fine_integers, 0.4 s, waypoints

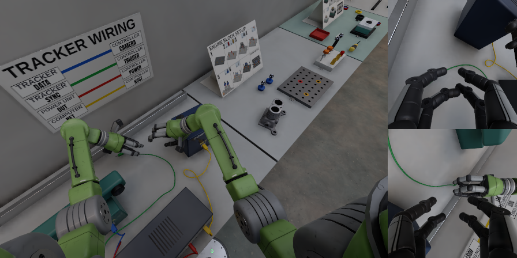R 521 86 1031, 19 70 -69, -6 71 70, 59, tips 18 -38 147, 18 38 147, -18 21 146, -18 -22 146. L 535 199 947, 13 -59 -80, -67 -64 37, 20, tips 18 18 146, 18 -18 146, -18 8 133, -18 14 148. Base. Head -6 55. Camera 106 -7 1671, 57 -6 -82, -11 -99 0
52064,8564,103103,228,27189,11319,5922,1835,-3769,14675,1842,3753,14693,-1842,2138,14649,-1842,-2172,14615,53453,19895,94683,24004,-8738,4651,1959,1839,1773,14634,1842,-1786,14609,-1842,818,13258,-1842,1443,14829,0,0,0,-1058,9584

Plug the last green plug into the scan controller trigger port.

52564,8283,103428,300,27103,11252,5996,1835,-3815,14699,1842,3776,14696,-1842,2113,14583,-1842,-2164,14620,53791,22017,93965,21473,-17495,5565,1984,1838,1816,14681,1842,-1804,14615,-1842,856,13216,-1842,1067,14705,8,5,0,-1063,9568
